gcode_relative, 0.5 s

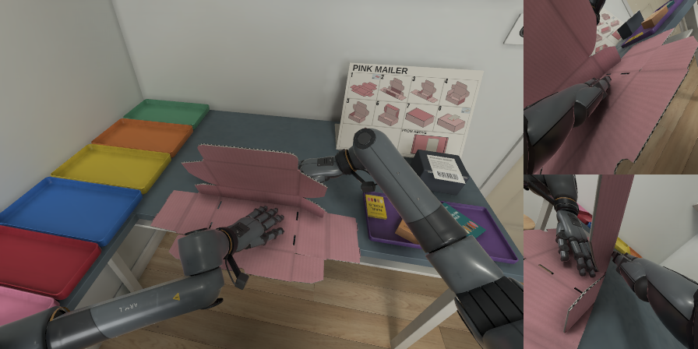R 628 -25 826, 1 27 -96, 6 96 27, 27, tips 55 104 74, 33 142 96, 6 153 102, -22 145 97. L 491 80 750, 22 -11 -97, -86 46 -25, 29, tips 58 -103 74, 33 -143 95, 6 -154 101, -22 -144 97. Base. Head 9 41. Camera 132 13 1322, 74 11 -66, 15 -99 0

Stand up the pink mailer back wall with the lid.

T1 G91 G1 X-11.9 Y0.8 Z-6.4 A-0.9 B0.3 C0.0 S30.5
T1 M100 (thumb) 2.5 -1.9 -0.8
T2 G91 G1 X-0.8 Y0.6 Z-2.8 A0.0 B0.0 C0.0 S13.7
T2 M100 (index) 0.4 0.6 3.3
T2 M100 (middle) 0.0 0.1 -0.7
